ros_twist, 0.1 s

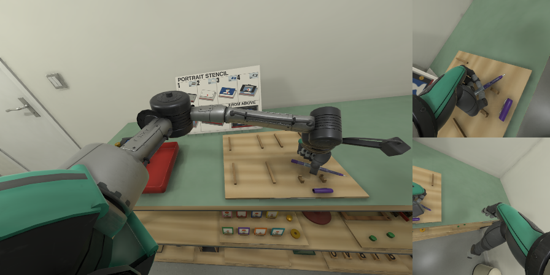R 532 -199 241, 0 0 -100, 100 0 0, 96, tips 15 -12 123, 21 106 124, 4 106 125, -13 107 122, -28 104 102. L 572 31 28, -8 -4 -100, -100 -5 8, 1, tips 18 -35 106, 18 -57 107, 6 -45 64, -10 -41 57, -21 -41 52. Base. Head 41 26. Camera 167 60 407, 56 59 -58, 64 -76 -14

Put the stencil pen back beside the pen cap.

right_twist: {linear: {x: 0.000, y: 0.000, z: 0.000}, angular: {x: 0.00, y: 0.00, z: 0.00}}
right_gripper: {position: 0.096}
right_thumb: {thumb_x: 0.000, thumb_y: 0.000, thumb_z: 0.000}
right_index: {index_x: 0.000, index_y: 0.000, index_z: 0.000}
right_middle: {middle_x: 0.000, middle_y: 0.000, middle_z: 0.000}
right_ring: {ring_x: 0.000, ring_y: 0.000, ring_z: 0.000}
right_little: {little_x: 0.000, little_y: 0.000, little_z: 0.000}
left_twist: {linear: {x: -0.021, y: -0.020, z: -0.003}, angular: {x: 0.01, y: 0.05, z: 0.63}}
left_gripper: {position: 0.000}
left_thumb: {thumb_x: 0.000, thumb_y: 0.000, thumb_z: 0.000}
left_index: {index_x: 0.000, index_y: 0.000, index_z: 0.000}
left_middle: {middle_x: 0.000, middle_y: 0.000, middle_z: 0.000}
left_ring: {ring_x: 0.000, ring_y: 0.000, ring_z: 0.000}
left_little: {little_x: 0.000, little_y: 0.000, little_z: 0.000}
cmd_vel: {linear: {x: 0.000, y: 0.000}, angular: {z: 0.00}}
head: {pan: 0.00, tilt: 0.00}
